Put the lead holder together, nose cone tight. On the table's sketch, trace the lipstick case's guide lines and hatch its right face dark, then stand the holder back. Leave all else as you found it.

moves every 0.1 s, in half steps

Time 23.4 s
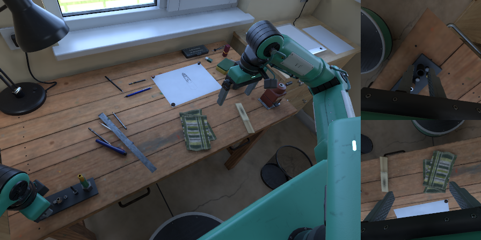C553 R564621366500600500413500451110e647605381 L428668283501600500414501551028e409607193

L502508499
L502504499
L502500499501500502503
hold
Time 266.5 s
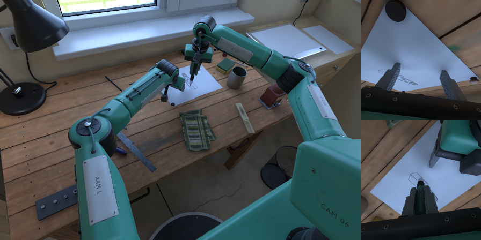C553 R538653429500600501400500502014e620608387 L519672426522582552408500538079e463620316

R503502492
R503502492
R503502492
R503502492
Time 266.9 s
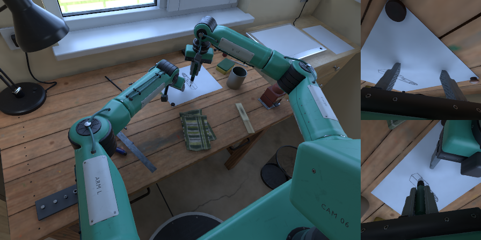C553 R538653428500600501400500502014e621608387 L519672426522582552408500539079e463620316

hold
R501502492
R501502492
R503502492
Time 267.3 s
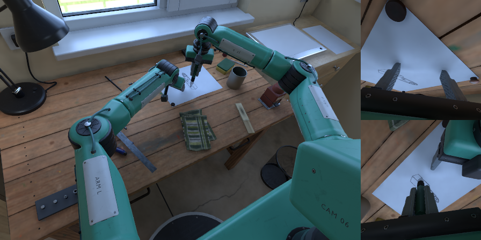C553 R539653428500600501400500502014e622608386 L519672426522582552408500539079e463620316

R503502494
R503500494
R503500494
R503500494
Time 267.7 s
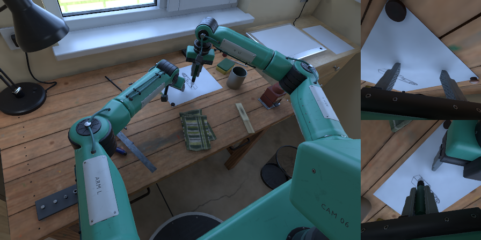C553 R540653427500600501400500502014e623608386 L519672426522582552408500539079e463620316

R501500494
R501500492
R501500492
R503500492
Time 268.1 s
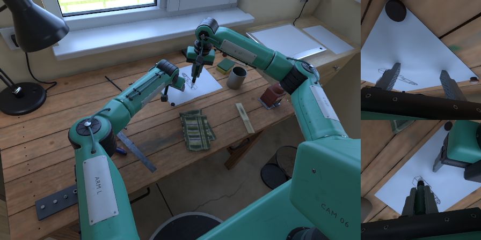C553 R540653426500600501400500502014e624608386 L519672426522582552408500539079e463620316

R503500494
hold
hold
hold
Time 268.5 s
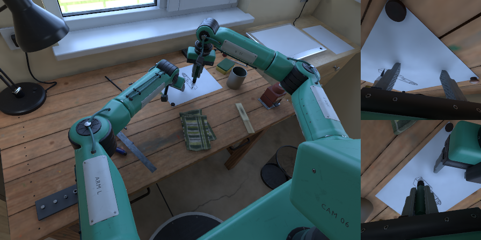C553 R540653425500600501400500502014e624608386 L519672426522582552408500539079e463620316

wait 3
R500500498
R502500498
R504502499
R504500499
